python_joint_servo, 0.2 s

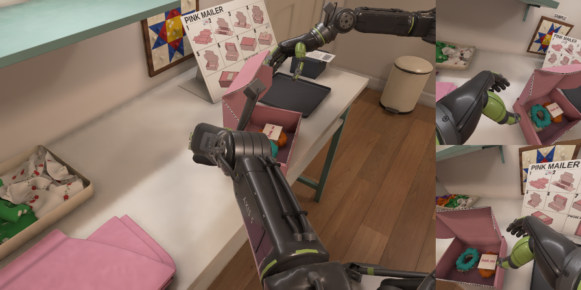R joints 62 68 -62 103 93 -40 46, 528 -219 170, 0 71 -70, 100 -3 -3, 67, tips 15 6 125, 21 87 125, 4 88 126, -13 88 122, -28 88 109. L joints 82 62 -88 112 72 -31 79, 520 134 171, 3 -75 -66, -100 -7 4, 70, tips 15 -4 125, 21 -90 126, 4 -88 126, -12 -89 121, -27 -90 109. Torso joints 340. Base. Camera 274 599 596, 38 -67 -64, -87 -50 0
right.servo_j([1.085, 1.182, -1.082, 1.803, 1.618, -0.706, 0.796])
right.gripper.move(0.067)
right.move_thumb(0.015, 0.006, 0.125)
right.move_index(0.021, 0.087, 0.125)
right.move_middle(0.004, 0.088, 0.126)
right.move_ring(-0.013, 0.088, 0.122)
right.move_little(-0.028, 0.088, 0.109)
left.servo_j([1.425, 1.089, -1.533, 1.950, 1.257, -0.544, 1.376])
left.gripper.move(0.070)
left.move_thumb(0.015, -0.004, 0.125)
left.move_index(0.021, -0.090, 0.126)
left.move_middle(0.004, -0.088, 0.126)
left.move_ring(-0.012, -0.089, 0.121)
left.move_little(-0.027, -0.090, 0.109)
torso.move(0.340)
base.move(0.000, 0.000, 0.000)

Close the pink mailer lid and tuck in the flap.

right.servo_j([1.129, 1.017, -1.036, 1.518, 1.850, -0.891, 0.415])
right.gripper.move(0.057)
right.move_thumb(0.015, 0.014, 0.125)
right.move_index(0.021, 0.082, 0.125)
right.move_middle(0.004, 0.083, 0.126)
right.move_ring(-0.013, 0.083, 0.122)
right.move_little(-0.028, 0.083, 0.109)
left.servo_j([1.447, 0.997, -1.528, 1.789, 1.536, -0.548, 1.071])
left.gripper.move(0.064)
left.move_thumb(0.015, -0.007, 0.125)
left.move_index(0.021, -0.088, 0.126)
left.move_middle(0.004, -0.085, 0.126)
left.move_ring(-0.012, -0.085, 0.121)
left.move_little(-0.027, -0.088, 0.110)
